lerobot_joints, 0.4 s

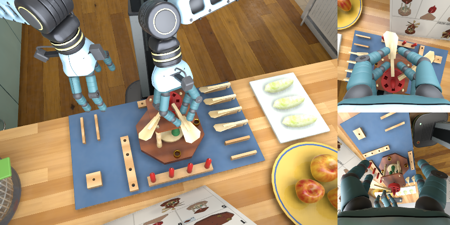R joints 91 40 -73 92 -84 98 62, 509 -139 243, 3 18 -98, -99 14 0, 99, tips 19 -58 131, 19 58 131, -19 58 131, -19 -58 131. L joints 107 14 -104 83 -101 82 2, 585 44 212, 45 16 -88, 37 -93 2, 14, tips 19 15 131, 19 -15 131, -19 -16 131, -19 15 131. Torso joints 783. Base. Camera 886 -4 738, -51 4 -86, 8 100 0
{"right_j1.pos": 90.8, "right_j2.pos": 39.6, "right_j3.pos": -73.5, "right_j4.pos": 91.7, "right_j5.pos": -84.1, "right_j6.pos": 97.8, "right_j7.pos": 61.6, "right_grip.pos": 89, "right_thumb_x.pos": 18.9, "right_thumb_y.pos": -57.7, "right_thumb_z.pos": 130.7, "right_index_x.pos": 18.6, "right_index_y.pos": 57.6, "right_index_z.pos": 131.2, "right_middle_x.pos": -18.6, "right_middle_y.pos": 57.9, "right_middle_z.pos": 131.2, "right_ring_x.pos": -18.6, "right_ring_y.pos": -58.1, "right_ring_z.pos": 131.2, "left_j1.pos": 107.4, "left_j2.pos": 13.6, "left_j3.pos": -104.0, "left_j4.pos": 82.8, "left_j5.pos": -101.2, "left_j6.pos": 81.6, "left_j7.pos": 1.8, "left_grip.pos": 13, "left_thumb_x.pos": 18.6, "left_thumb_y.pos": 15.5, "left_thumb_z.pos": 131.1, "left_index_x.pos": 18.6, "left_index_y.pos": -15.0, "left_index_z.pos": 131.0, "left_middle_x.pos": -18.6, "left_middle_y.pos": -15.6, "left_middle_z.pos": 130.7, "left_ring_x.pos": -18.6, "left_ring_y.pos": 15.3, "left_ring_z.pos": 130.9, "t1.pos": 783.1, "forward.pos": 0.0, "left.pos": 0.0, "turn_left.pos": 0.0}

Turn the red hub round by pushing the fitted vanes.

{"right_j1.pos": 90.8, "right_j2.pos": 39.6, "right_j3.pos": -73.5, "right_j4.pos": 91.7, "right_j5.pos": -84.1, "right_j6.pos": 97.8, "right_j7.pos": 61.5, "right_grip.pos": 89, "right_thumb_x.pos": 18.9, "right_thumb_y.pos": -57.8, "right_thumb_z.pos": 130.7, "right_index_x.pos": 18.6, "right_index_y.pos": 57.0, "right_index_z.pos": 131.2, "right_middle_x.pos": -18.6, "right_middle_y.pos": 57.5, "right_middle_z.pos": 131.2, "right_ring_x.pos": -18.6, "right_ring_y.pos": -57.6, "right_ring_z.pos": 131.2, "left_j1.pos": 106.9, "left_j2.pos": 16.0, "left_j3.pos": -103.2, "left_j4.pos": 85.3, "left_j5.pos": -101.9, "left_j6.pos": 77.1, "left_j7.pos": -7.2, "left_grip.pos": 13, "left_thumb_x.pos": 18.6, "left_thumb_y.pos": 15.1, "left_thumb_z.pos": 131.5, "left_index_x.pos": 18.6, "left_index_y.pos": -15.8, "left_index_z.pos": 130.8, "left_middle_x.pos": -18.6, "left_middle_y.pos": -15.6, "left_middle_z.pos": 131.2, "left_ring_x.pos": -18.6, "left_ring_y.pos": 15.5, "left_ring_z.pos": 131.4, "t1.pos": 783.1, "forward.pos": 0.0, "left.pos": 0.0, "turn_left.pos": 0.0}
